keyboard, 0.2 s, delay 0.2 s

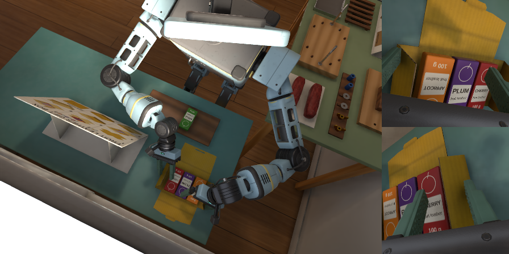R -12 1025 195, 1 68 -74, -83 42 37, 48. L 108 1013 90, -46 89 -7, -84 -40 36, 110. Base. Camera 1069, 8 93 37, 100 -9 0

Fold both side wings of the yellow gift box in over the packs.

R> d6 r5 s2 x1 L> a5 r5 w2 i2 e1 l1 x1
